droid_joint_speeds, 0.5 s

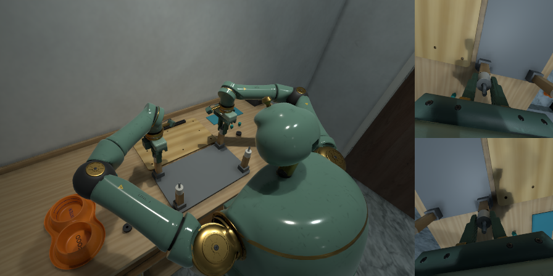R joints 122 36 -101 95 -110 107 -67, 548 -172 128, 0 0 -100, 100 0 0, 27. L joints 124 35 -104 94 -108 105 -66, 549 172 127, 0 0 -100, -100 -1 0, 27. Torso joints 206. Base. Camera -14 386 772, 57 -48 -67, -58 -81 8

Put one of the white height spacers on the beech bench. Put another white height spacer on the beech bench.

[0.27, -0.05, -0.03, -0.23, 0.09, 0.26, -0.31, 1.00, 0.26, -0.05, -0.02, -0.24, 0.09, 0.27, -0.32, 0.85, 0.000, 0.000, 0.000, 0.000]
